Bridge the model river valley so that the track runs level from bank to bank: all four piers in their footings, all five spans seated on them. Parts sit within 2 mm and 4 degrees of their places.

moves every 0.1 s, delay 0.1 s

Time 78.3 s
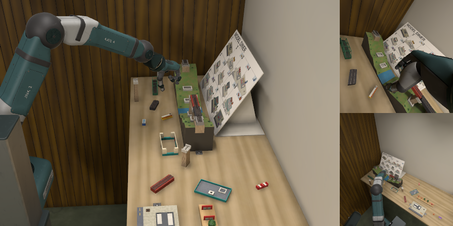C533 R501683583505598517580486559034t515513624i515580626m506544574e419599500

R476500520494485493500
R476501519494485493500
R476501519494485493500
R476500519494485492500
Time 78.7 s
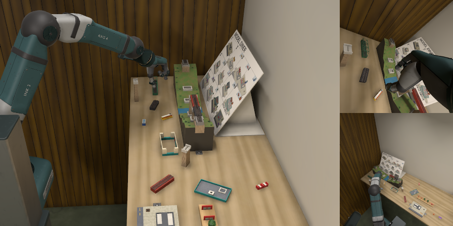C533 R492683591513599509562485577034t515513624i515580626m506544574e416598502

R476499519494485492500
R474499519494485492500
R475500519495485492500
R476500519495485492500
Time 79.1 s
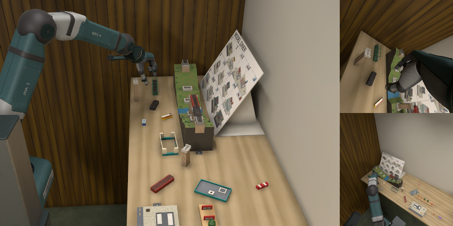C533 R482683598524597505541486590034t515513624i515580626m506544574e412598504

R475501519495485492500
R474501518495484492500
R474501517495485491500
R475500517495485491500
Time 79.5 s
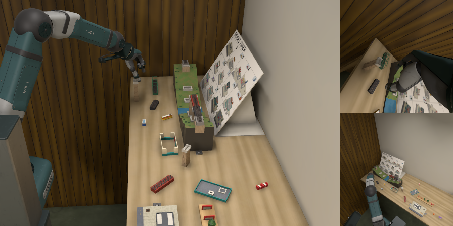C533 R472683606535594504517489598034t515513624i515580626m506544574e409598507

R475500517495485491500
R476502516496485491500
R481507515497487492500
R487512514497490493500
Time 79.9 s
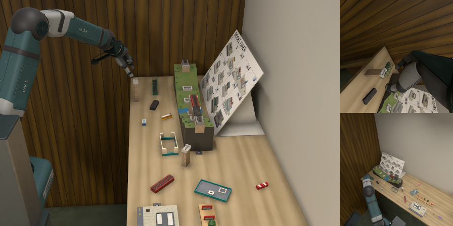C533 R462683613547588507493495600034t515513624i515580626m506544574e406599509

R498516511498494496500
R506516506
R506511502500501500500
hold
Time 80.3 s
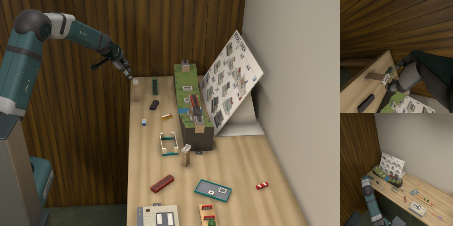C533 R460689617552585509484499599034t515513624i515580626m506544574e407602514

hold
hold
hold
R505509500t500501500
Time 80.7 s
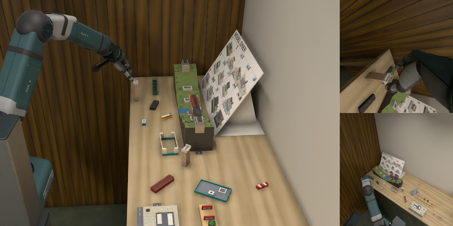C533 R461690617552585509484499599034t515513624i515580626m506544574e408602514

R511517501499500499500t500505500i500495499m500500499
R511518501499500499500t500504500i500497499m501500500
R508513500500501500500t500504500i500496500m500500499
R504506500t500499500i500501500m500500501
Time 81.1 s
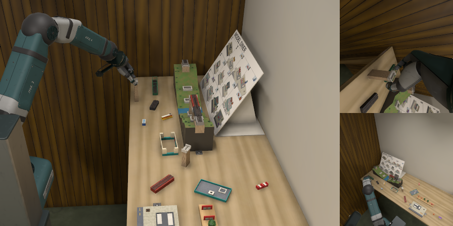C533 R464696618553585508485500599029t515516624i515577625m506544574e410605517

R502502500t500499500i500501500
Rt500499500i500501500
hold
Rt500501500
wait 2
R500500500t500505500i500495500
hold
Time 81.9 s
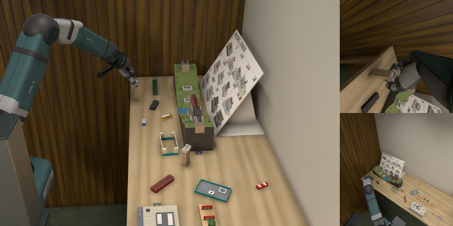C533 R465697618553585508486500599029t515516624i515577625m506544575e411606518

Rt500505500i500495500
Rt500504500i500495500
Rt500504500
Rt500504500i500495500
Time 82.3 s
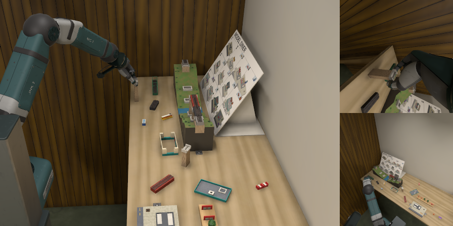C533 R465697618553585508486500599020t515522624i515571625m506544575e411606518

Rt500504500i500495500
Rt500501500i500498500
R500501500t500503499i500497499m500500499
Rt500507498i501493498m500500497
R500501500t500510498i501490498
